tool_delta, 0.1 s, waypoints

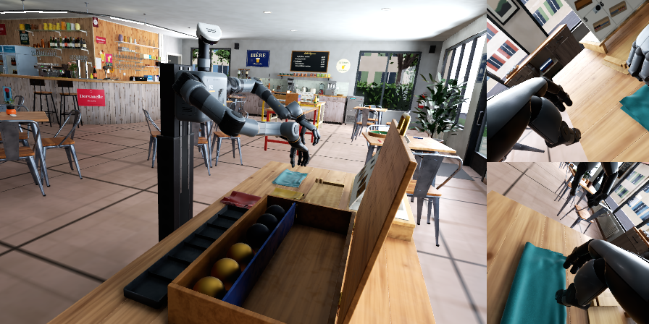R 307 416 1572, 0 100 0, 74 0 67, 42, tips 16 18 123, 26 76 124, 6 76 124, -15 76 121. L 402 334 1760, 7 100 -3, -87 8 48, 45, tips 17 -16 124, 26 -77 125, 6 -77 125, -15 -78 121. Base. Camera 495, 1 26 97, 100 -6 0

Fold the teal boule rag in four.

R521521512499500481502t500499500i500501500m500501500r500501500 L482507488503500500503t500501500i500500500m500498500r500500500 B500500500
